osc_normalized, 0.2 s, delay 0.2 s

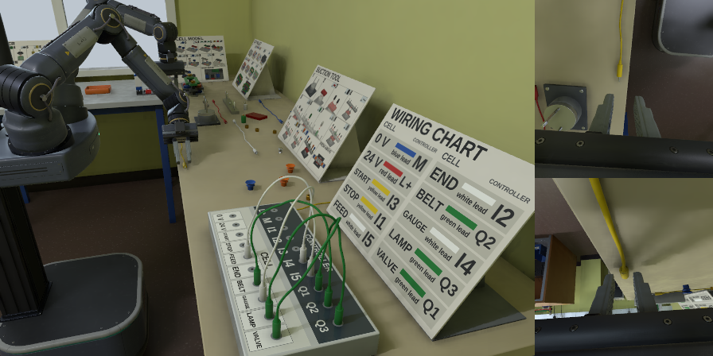R 443 -133 803, -1 -76 -65, 100 -1 0, 24. L 437 238 932, 0 0 -100, -100 2 0, 26. Base. Camera 398 -1304 1267, 24 87 -42, 96 -26 0

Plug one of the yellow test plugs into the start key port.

[0.001, -0.003, -0.009, 0.000, 0.000, 0.000, 0.57, 0.000, 0.000, 0.000, 0.000, 0.000, 0.000, 0.53, 0.000, 0.000, 0.000]
